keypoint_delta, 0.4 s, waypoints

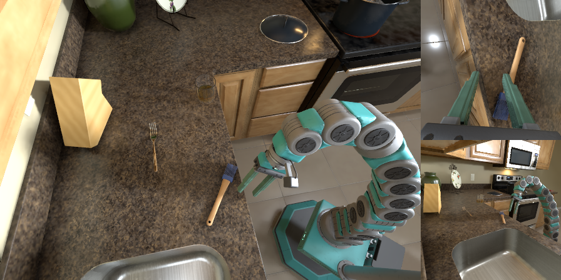R 101 609 166, -42 84 -33, -91 -40 14, 40. Camera 1575, -2 87 49, 100 2 0

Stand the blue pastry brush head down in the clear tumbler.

R412510458501480461507506502
